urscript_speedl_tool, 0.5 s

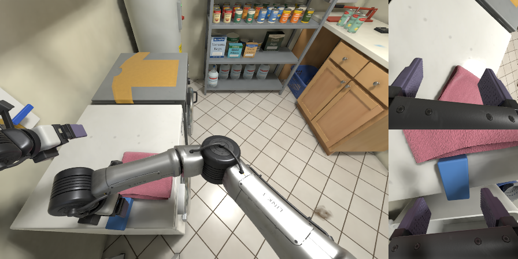R -255 486 72, -5 100 -4, 100 5 -5, 83. L -386 357 240, -3 75 66, 92 -24 32, 91. Base. Head -12 53. Camera 584, 0 80 60, 100 0 0

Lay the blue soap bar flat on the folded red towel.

speedl(in_tool([0.003, 0.005, 0.073, 0.00, -0.01, 0.06]), a=5) # right
rq_move(31) # right
speedl(in_tool([0.000, 0.000, 0.000, 0.00, 0.00, 0.00]), a=5) # left
rq_move(7) # left
set_base([0.000, 0.000, 0.000])
set_head([0.00, 0.00])
